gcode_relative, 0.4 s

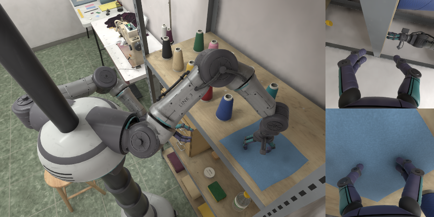R 173 -494 12, 0 0 -100, 0 100 0, 55, tips 0 -34 96, 8 32 96, -8 32 96. L 178 -267 -5, -4 -99 -10, 10 -10 99, 46, tips 0 29 96, 8 -28 97, -8 -28 97. Camera -204 -333 613, 59 25 -77, 30 -95 -8

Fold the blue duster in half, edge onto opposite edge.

T1 G91 G1 X0.9 Y33.2 Z-0.1 A0.5 B0.2 C0.0 S56.3
T1 M100 (index) 0.0 1.2 0.8
T1 M100 (middle) 0.0 1.1 0.8
T2 G91 G1 X0.0 Y0.0 Z0.0 A0.0 B0.0 C0.0 S45.9
